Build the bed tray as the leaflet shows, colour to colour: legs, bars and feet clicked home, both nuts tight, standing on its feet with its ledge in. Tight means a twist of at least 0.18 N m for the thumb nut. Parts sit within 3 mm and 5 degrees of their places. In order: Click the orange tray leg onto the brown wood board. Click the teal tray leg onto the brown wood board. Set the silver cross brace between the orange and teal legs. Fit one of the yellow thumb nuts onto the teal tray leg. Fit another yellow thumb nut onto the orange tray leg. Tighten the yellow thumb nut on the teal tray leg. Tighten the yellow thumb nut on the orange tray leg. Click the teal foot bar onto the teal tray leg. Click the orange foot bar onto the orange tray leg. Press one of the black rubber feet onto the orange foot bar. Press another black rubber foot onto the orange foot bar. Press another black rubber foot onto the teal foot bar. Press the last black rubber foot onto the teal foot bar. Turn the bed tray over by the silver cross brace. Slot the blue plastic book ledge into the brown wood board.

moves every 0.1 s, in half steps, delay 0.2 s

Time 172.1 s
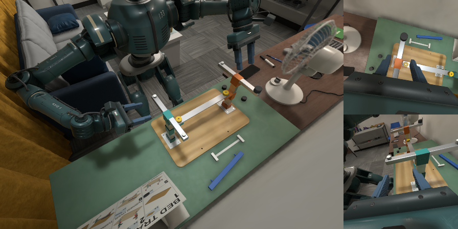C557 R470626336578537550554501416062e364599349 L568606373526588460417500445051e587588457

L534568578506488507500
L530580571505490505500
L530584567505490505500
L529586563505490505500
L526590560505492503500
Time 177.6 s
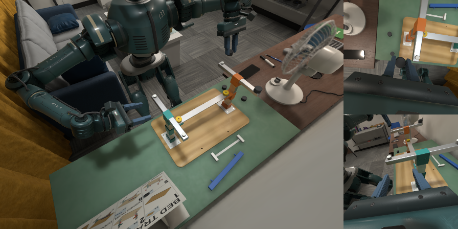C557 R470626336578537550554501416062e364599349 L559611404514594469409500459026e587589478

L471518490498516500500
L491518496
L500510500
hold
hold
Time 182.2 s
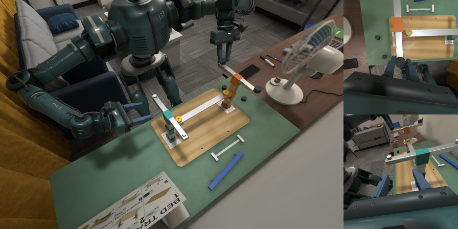C557 R470626336578537550554501416062e364600349 L553617395510595469405500470026e588591470

hold
L500506500
L500512500
L500514500
L500512500
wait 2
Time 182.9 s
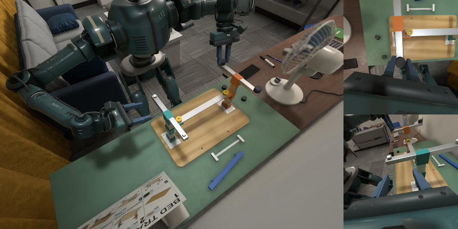C557 R470626336578537550554501416062e364600349 L553619395510594469405500470026e588592470

hold
L500504500
L500498500
L500496502
hold
hold
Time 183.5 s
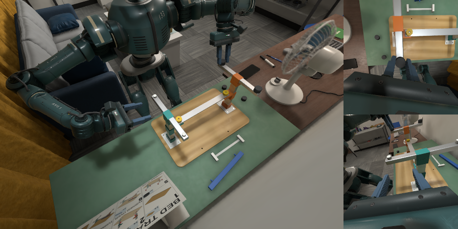C557 R470626336578537550554501416062e364600349 L553619395510595469405500470026e588592470

L500498500500500500525
L500500500
hold
L498498502
L497476507
L496450509
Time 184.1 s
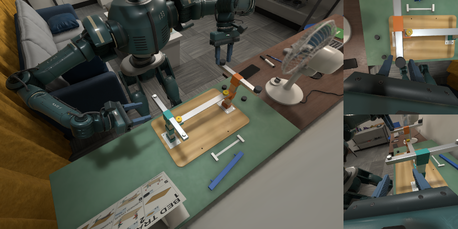C557 R470626336578537550554501416062e364600349 L553619395510595469405500470051e588592470

L496440511
L501442514500498498500
L524450532495490497500
L551464546490482494500
L571502541488480494500
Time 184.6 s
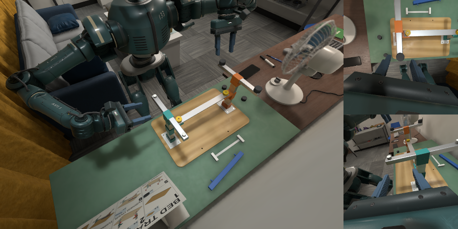C557 R470626336578537550554501416062e364600349 L553605398511594468405500469051e588586471

L578544525487482495500
L572570508489484496500
L565580498491486496500e484520565
L557586487493490495500e486514546
L549590481495492497500
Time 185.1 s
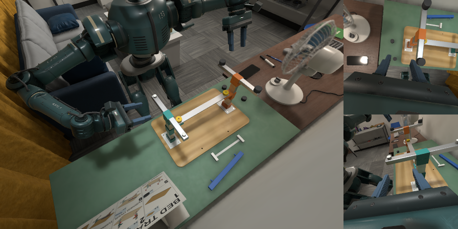C557 R470626336578537550554501416062e364599349 L574616406522589461412501452051e584592493

L543594474496494499500
L540594470496496499500
L536594467496496499500
L531592466496496499500
L528594463
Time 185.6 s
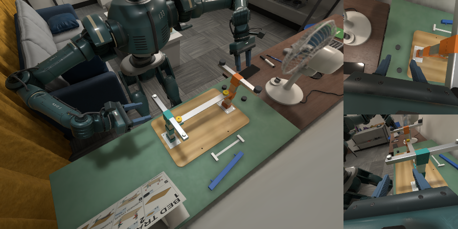C557 R470626336578537550554501416062e364599349 L585638400526588459415501447051e584597495

L527590463
L518566471
L510538481498498500500
L502516491
hold
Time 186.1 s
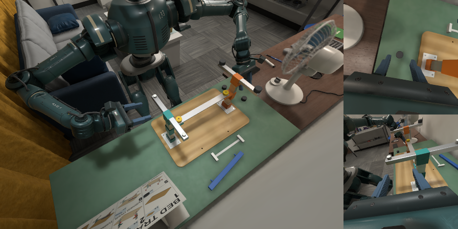C557 R470626336578537550554501416062e364599349 L592660392527587459416500446051e585604489

hold
hold
hold
L505524493
L509546488
L509552488500502500500e502510481
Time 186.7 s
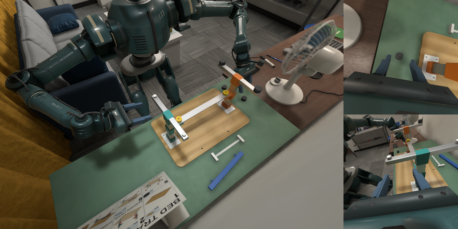C557 R470626336578537550554501416062e364599349 L592663391527587458416500445051e585605488

L510542490
L508534490
L505530493
L503516495
hold
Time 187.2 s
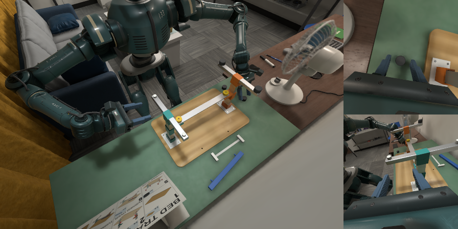C557 R470626336578537550554501416062e364599349 L595674388527587458416500446051e585608484

L500500500
L500500500500500498460
L500500500500500498460
L498500500500500500460
L500500500500500500463
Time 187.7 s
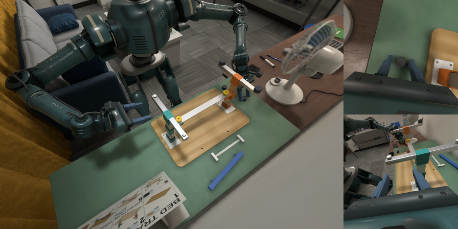C557 R470626336578537550554501416062e364599349 L595675388528586458416501446036e585608483

hold
L500500500
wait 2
L500468502
L498434502
L492416508
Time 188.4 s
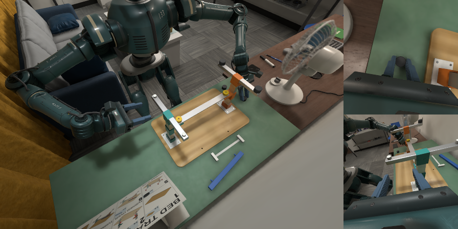C557 R470626336578537550554501416062e364599349 L595675388527587458416501446027e585608484

L485412516500502502500
L476406522500504502500
L471404525502504500500
L465406524502506500500
L458406522502506502500
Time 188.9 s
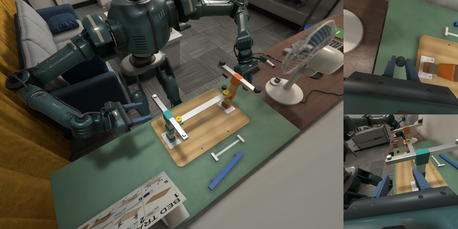C557 R470626336578537550554501416062e364599349 L591650392526587457415500448027e585600490

L453408517502508502500
L445410512502510500500
L438414508502512500500e507476476
Re498496500 L433416503502512502500e509474465
L428422498502512502500e510472453
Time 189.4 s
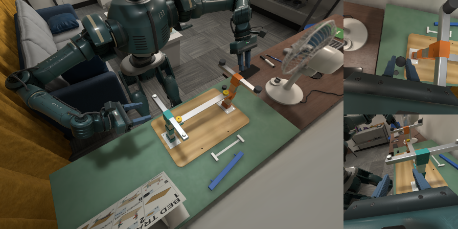C557 R470626336578537550554501416062e364599349 L578625396523587456411501454027e586594489

L423426493502514502500e510476436
L417432488502516500500e508470428
L414440485502516500500
L409446480502518502500
L406450476500518502500
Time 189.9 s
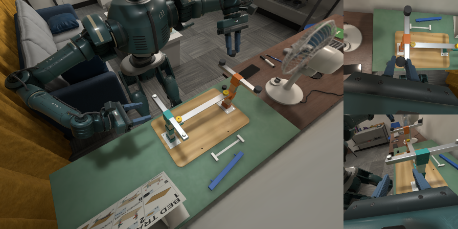C557 R470626336578537550554501416062e364599349 L557604395517588455406501467027e588586472

L404458473500518502500
L403466469500520500500
L401474463500520500500e468456415
L403482461500520502500e462444431
L402490457498520502500e458452434
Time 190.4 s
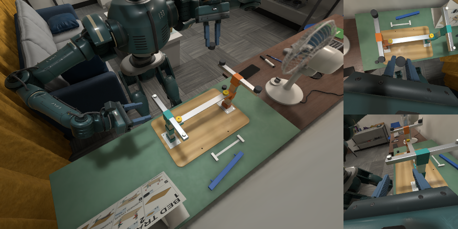C557 R470626336578537550554501416062e364599349 L531592387508588454401501484027e582574447

L402496455498520500500
L405504452498520500500
L406512448496520501500
L410522447496520501500
L415532443498520500500
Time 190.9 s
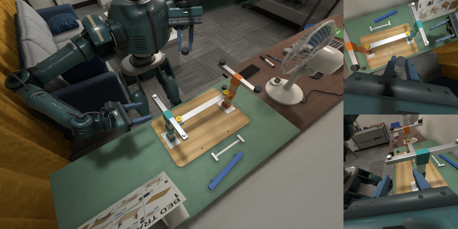C557 R470626336578537550554501416062e364599349 L501591373498588452400500504027e568566426

L425546441498518502500
L435558441497516503500
L454568449496514501500
L473570461496510501500
L489552478
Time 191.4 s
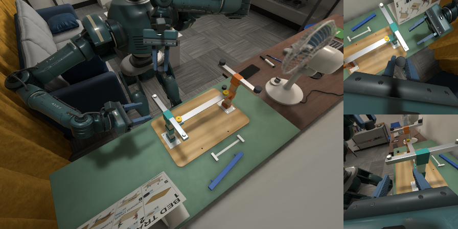C557 R470626336578537550554501416062e364599349 L483603359491587452402500519027e556571411

L499528494
hold
hold
L502500500
hold
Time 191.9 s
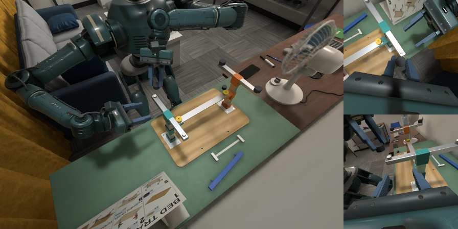C557 R470626336578537550554501416062e364599349 L481612355489587451402500522027e555576409

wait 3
L495504479502500500500
L489508461504500499500
L490512463
L492514475
L497510488500500500500
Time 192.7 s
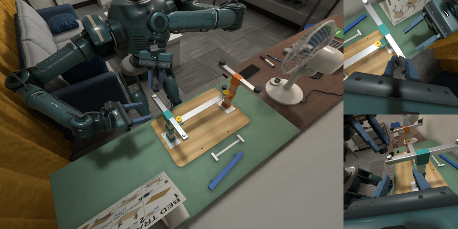C557 R470626336578537550554501416062e364599349 L479614350489588453402500522027e552577407

L499504496
hold
hold
L500500500500500502500
L498504500
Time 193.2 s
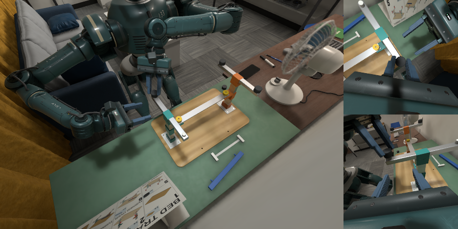C557 R470626336578537550554501416062e364599349 L479615348489588453402500522027e551577406

L498508500
L500512502
L500508502
L500504500
hold
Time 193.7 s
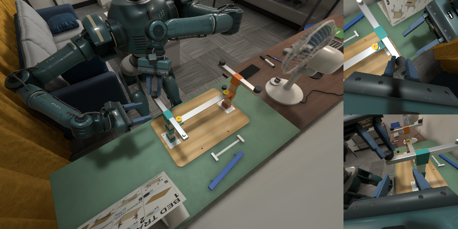C557 R470626336578537550554501416062e364599349 L479617348489588453402499522027e552579406

hold
hold
L500504500
L500510500
L500514500
L500516500
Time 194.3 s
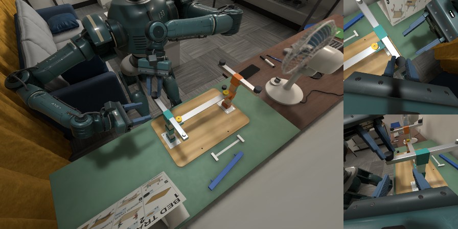C557 R470626336578537550554501416062e364599349 L479618348489587453402499522027e552579406

hold
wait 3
L500506500
L500498500
L500496500
hold
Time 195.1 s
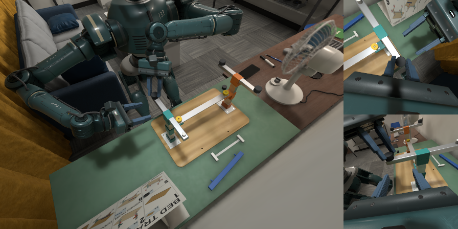C557 R470626336578537550554501416062e364599349 L479618348489587453402499522027e552579406

hold
hold
L500498502500500502525
L500500502
hold
L500496502500500500500
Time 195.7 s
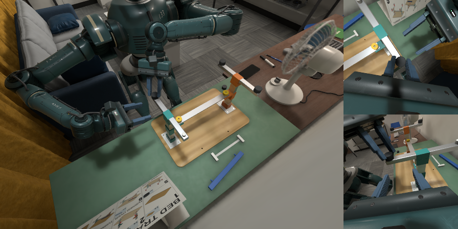C557 R470626336578537550554501416062e364599349 L479618348488588453402499522035e552579406

L502468510
L507436523
L521428538500502500500
L538438551500504500500
L559460562500504500500
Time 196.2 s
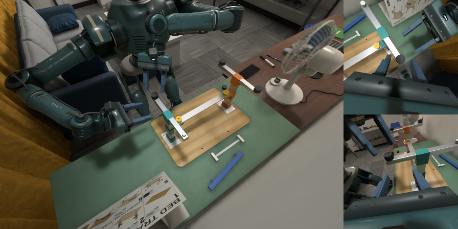C557 R470626336578537550554501416062e364599349 L480609352488588453402498522052e554574409

L575478569500506500500
L584492571502506500500
L586498571502506500500
L584504571500506500500e569522595
L585508569502506500500
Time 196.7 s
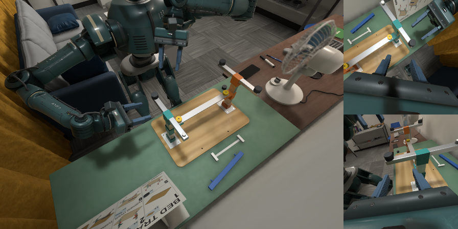C557 R470626336578537550554501416062e364599349 L498600369486587453404499527052e573575427

L585510569502506500500
L585512569
L587516566500504500500
L589520566502506500500
L586524564502506500500
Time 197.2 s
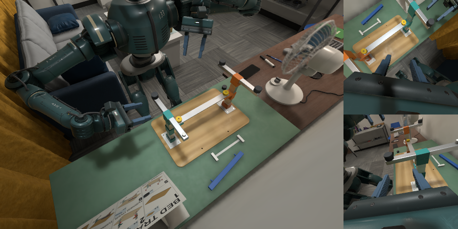C557 R470626336578537550554501416062e364599349 L521602388484587453405499531052e587585458

L586526562500506500500
L585530559500506500500
L585536559500506500500
L582544555500506500500
L581550551500506498500
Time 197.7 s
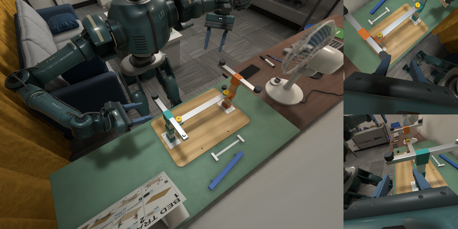C557 R470626336578537550554501416062e364599349 L545610405481587454407499537052e584592496

L578560544500506498500
L572570539500506500500
L564580529500506500500
L555590516e488500517
L539600501500504498500
